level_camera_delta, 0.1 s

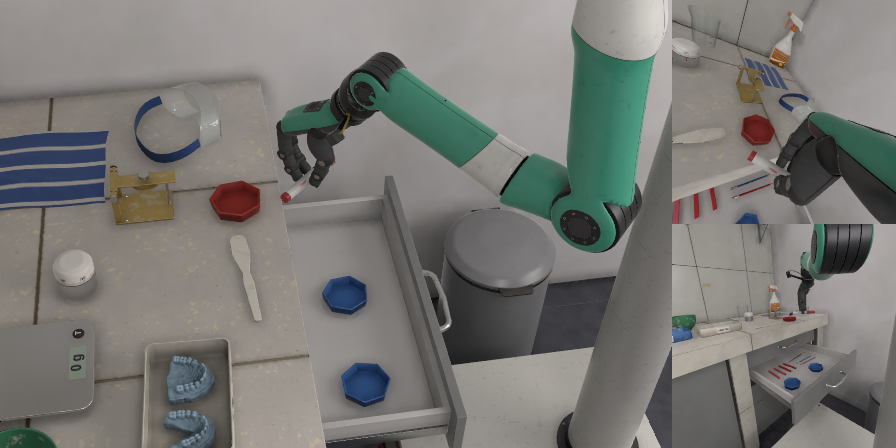R -40 1104 1249, 0 100 0, -81 0 59, 12, tips 22 39 153, 30 71 154, 6 71 155. Camera 1927, 1 70 71, 100 -1 0

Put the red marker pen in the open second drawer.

R527515509501500499488t501511497i499493497m500497498
